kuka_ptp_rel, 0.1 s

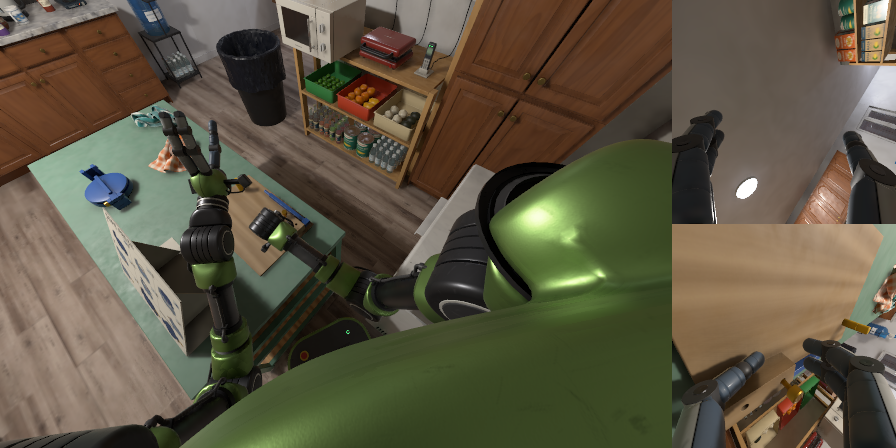R joints -32 10 96 -16 -106 2, 568 -2 60, 68 9 -73, 61 47 63, 42, tips 0 -30 145, 12 29 146, -12 29 147. L joints -20 0 135 1 -35 -1, 556 49 535, 61 -22 76, 72 -26 -65, 126, tips 0 75 145, 12 -74 147, -12 -74 147. Torso joints 689. Base. Camera 93 -28 818, 45 -22 -87, -43 -90 0

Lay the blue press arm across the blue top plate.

R: PTP_REL {A1 1.34, A2 1.80, A3 -1.56, A4 4.05, A5 -0.09, A6 5.50}
R: GRIP(42.0)
